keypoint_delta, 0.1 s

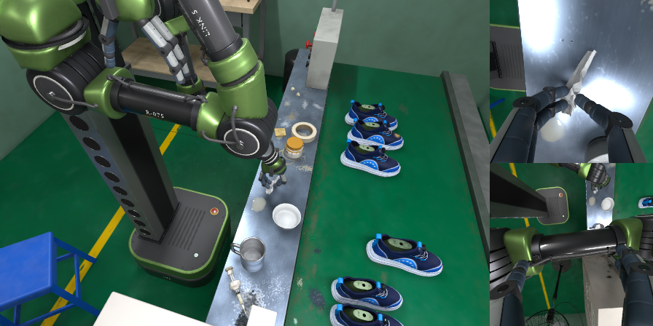R -185 281 467, 0 100 0, 96 0 -29, 126, tips 0 -75 146, 12 74 147, -12 74 147. L 95 905 650, 0 100 0, 96 -1 -29, 8, tips 0 13 144, 12 -12 146, -12 -12 146. Camera 1680, -1 77 64, 100 1 0

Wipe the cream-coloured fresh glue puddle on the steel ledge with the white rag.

R500500500500500500500500500 L500500500496500501504500499t500498499i500501500m500501500
